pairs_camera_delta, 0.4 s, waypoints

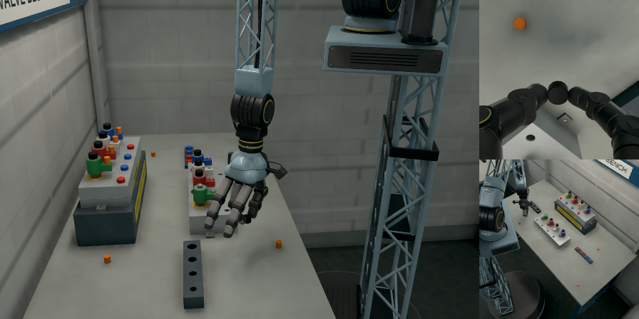R 18 139 1160, -5 94 35, -62 25 -75, 20, tips 0 -24 176, 30 111 167, 0 19 178, -30 111 167. Base. Camera 684, 1 -92 -39

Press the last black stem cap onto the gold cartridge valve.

position x=-85 y=-75 z=+52 rotation rx=-0.8 ry=+0.1 rz=+0.6 grip=-15 thumb thumb_x=+0 thumb_y=+2 thumb_z=-1 index index_x=+0 index_y=+1 index_z=+0 middle middle_x=+0 middle_y=-4 middle_z=-2 ring ring_x=+0 ring_y=+0 ring_z=+0 | base forward=+0 left=+0 turn_left=+0.0
